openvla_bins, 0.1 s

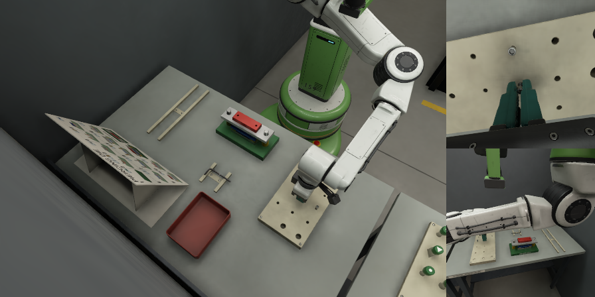R 257 155 999, 6 52 85, -61 69 -38, 9. Base. Camera 993, -6 -53 -85

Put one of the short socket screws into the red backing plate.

128 125 124 128 128 128 0 128 128 128
